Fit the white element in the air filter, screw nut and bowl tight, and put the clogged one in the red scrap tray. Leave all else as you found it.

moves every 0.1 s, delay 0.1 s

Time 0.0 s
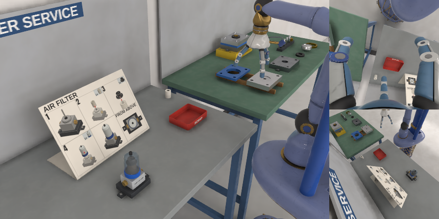C531 R594629556501600500420501440142t500418647i571541647m429541647e643576492

hold
B500503500
B499510500
B499520500
B498529500
B498537501
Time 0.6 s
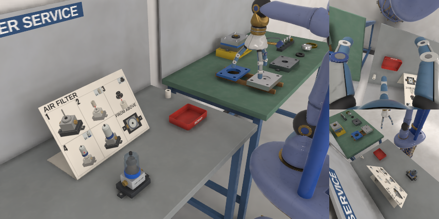C531 R589629552500600500420500440142t500418647i571541647m429541647e640576490

B497543501
B497546501
B497547500
B498544500
B498541500
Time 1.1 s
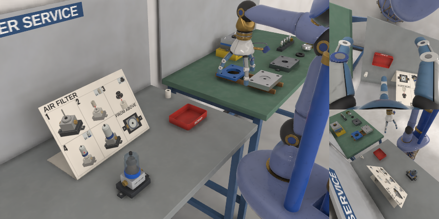C531 R574629539501600500420501440142t500418647i571541647m429541647e623576476

B498533501
B498525501
B499515500
hold
hold
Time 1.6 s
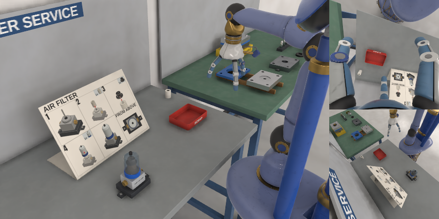C531 R561629529501600501420501440142t500418647i571541647m429541647e611576466

hold
hold
R488500490500508500500t500502500i499499500m501499500
R475500479500517500500t500507500i494497500m506497500
R462501468500526500500t500512500i490494500m510494500
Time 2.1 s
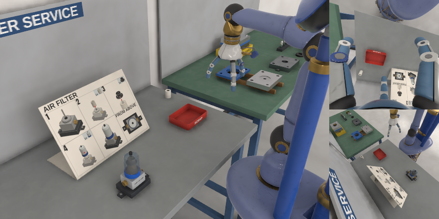C531 R560629528501600500418501443142t500419647i571541647m429541647e611576465

R454502462500532500500t500511500i490495500m510495500
R451503460500535501500t500509500i491495500m509495500
R450504460499536501500t500506500i491495500m509495500
R448505460499536501500t500505500i491495500m509495500
R446506460499536501500t500505500i491495500m509495500
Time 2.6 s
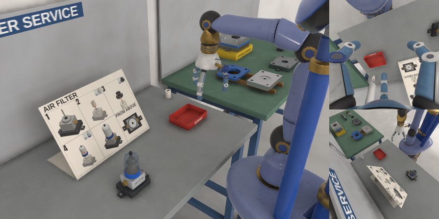C531 R534631507501600501400501503113t500435647i555532647m445532647e605576467

R446507458499536501500t500506500i491495500m509494500
R448508458499536501500t500507500i491494500m509494500
R449510458500536501500t500508500i491494500m509494500
R450511459500536501500t500508500i491494500m509495500
R450511458500536502500t500508500i496498500m504498500
